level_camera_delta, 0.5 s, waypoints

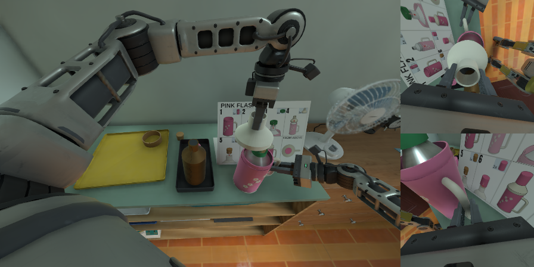R 294 465 306, -74 47 48, 54 0 84, 14. L 167 237 315, 6 100 -3, -38 0 -93, 48. Base. Head 28 43. Camera 566, 0 68 73, 100 0 0

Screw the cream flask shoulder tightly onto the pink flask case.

R500502499500500500486 L523557485499505498490 B500500500 E499500
